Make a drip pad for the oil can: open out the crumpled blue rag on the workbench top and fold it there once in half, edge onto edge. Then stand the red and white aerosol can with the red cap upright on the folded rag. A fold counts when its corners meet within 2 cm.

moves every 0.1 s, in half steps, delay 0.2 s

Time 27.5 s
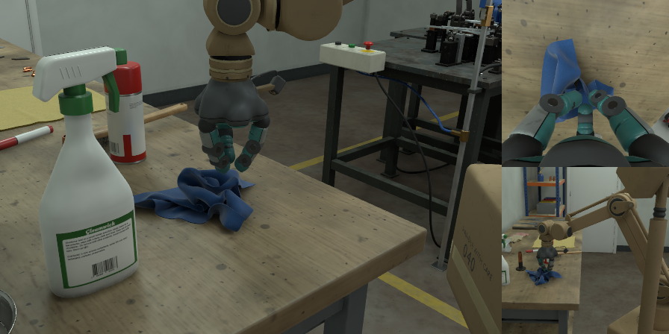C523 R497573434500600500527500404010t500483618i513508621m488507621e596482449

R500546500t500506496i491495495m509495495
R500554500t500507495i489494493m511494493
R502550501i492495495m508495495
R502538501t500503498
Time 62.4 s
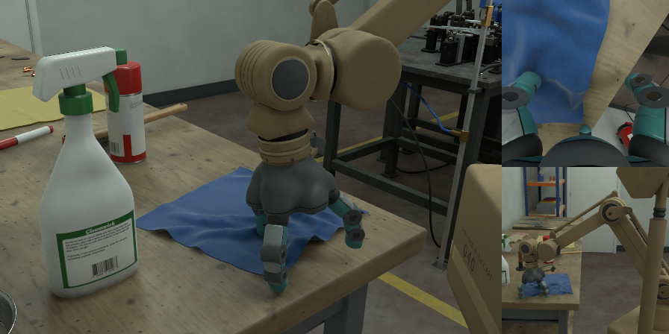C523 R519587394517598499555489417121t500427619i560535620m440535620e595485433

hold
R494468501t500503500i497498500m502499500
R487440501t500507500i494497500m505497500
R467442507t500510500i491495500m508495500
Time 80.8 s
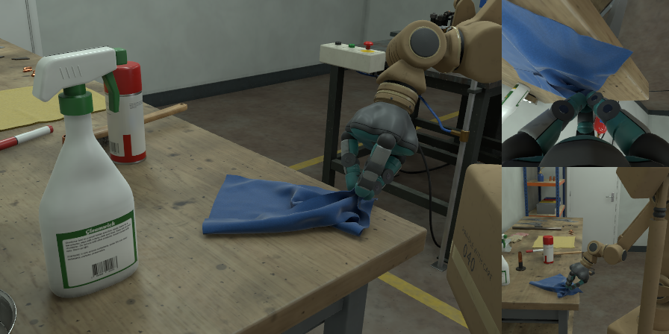C523 R545580427464582456580503440002t500491619i511506620m489506621e638467456

R497512519489528488500
R499516521491528487500
R500518519491524487500
R500510512494516491500
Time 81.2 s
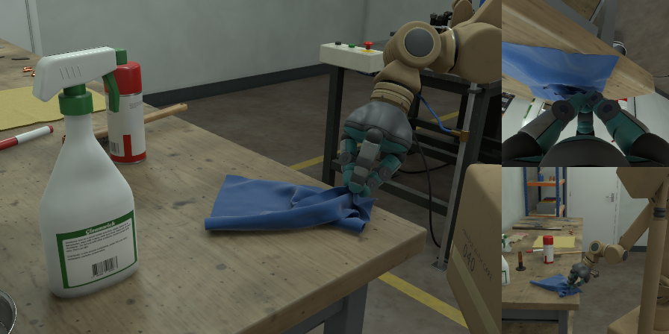C523 R544582431462582456565490425002t500491619i510506620m489506621e636467456

hold
hold
R500500500
hold
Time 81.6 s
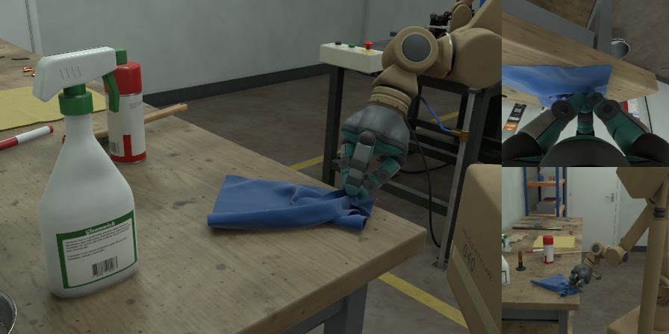C523 R544583433462582457557484419002t500491619i510506620m489506621e633467456

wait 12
Rt500510492i487493489m513492489
Rt500498498i500500497m502499496
Rt500487501i509505499m491505499
Rt500484501i512507499m487508500
Rt500483501i513508499m487508499
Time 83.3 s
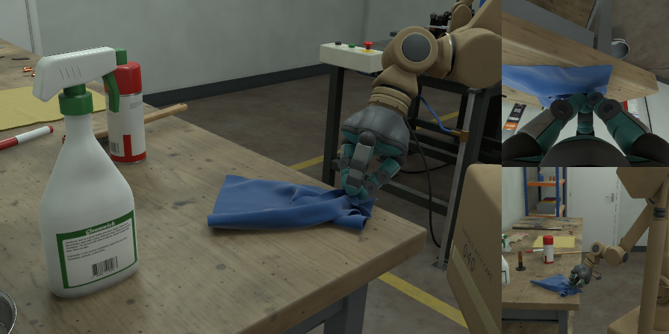C523 R544583433462582457557484420003t500490619i511506620m489506620e633467456

Rt500492501i508505501m492505501
Ri504502501m497502500
Rt500501500
hold
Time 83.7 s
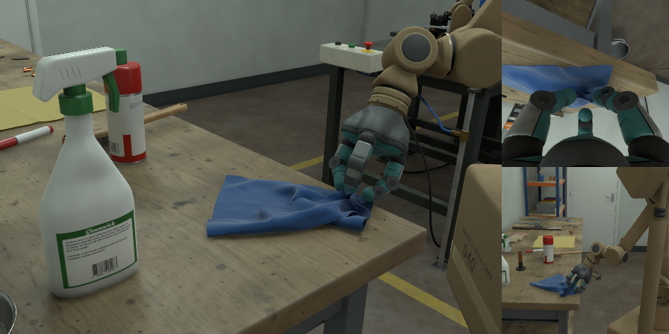C523 R544583433462582457557484420030t500474619i521512618m478513619e633467456

hold
R506478509t500497500i502501500m498501500
R511454516t500494500i505503500m495503500
R508450517502500501500t500493500i506503500m494503500
R491456514504500498500
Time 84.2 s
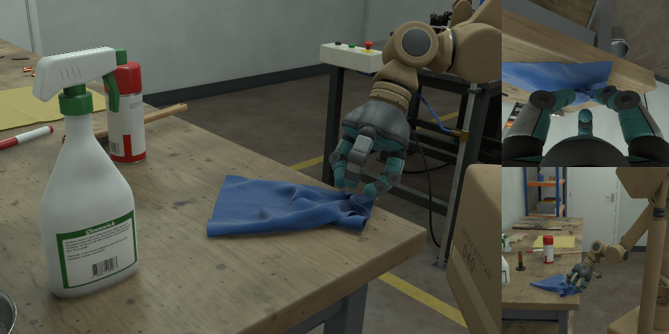C523 R545580435463582457557484420033t500473620i523513619m477513619e636467456

R466464512512500489500
R449472510522500481500
R434480508526500478500
R427486506527500477500
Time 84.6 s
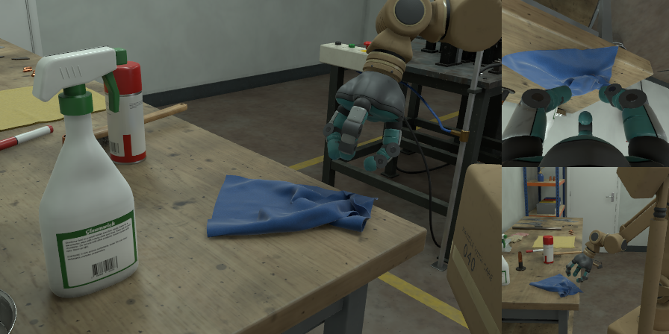C523 R541571438468587463556486419044t500467620i528516619m472516619e646466456

R426494505526500478500
R425504502523500482500
R425518502522500483500
R425528499521500482500
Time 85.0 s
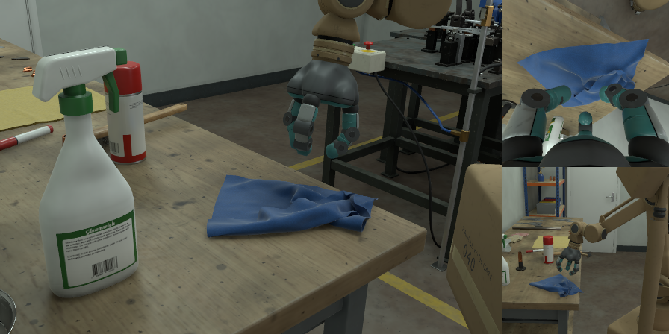C523 R525569439484597481555493417045t500467620i528516619m472516619e630468455

R423534498521500482500
R430532498520500484500
R458520499513500491500
R486506500504500498500
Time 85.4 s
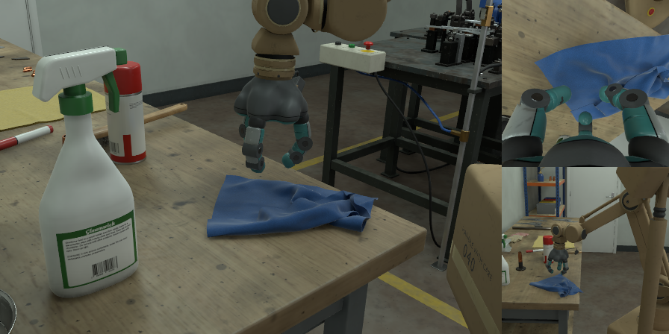C523 R508575439497600497554499416045t500467620i528516619m472516619e608475452

hold
hold
R501518498
R503538499
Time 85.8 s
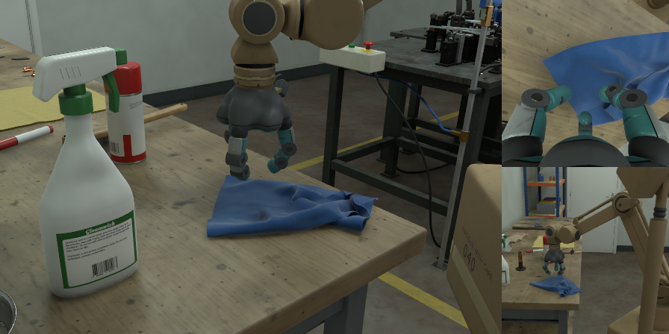C523 R505577439500600500554500416045t500467620i528516619m472516619e600478451

R500542500
R500534500
R502526501
R502520501
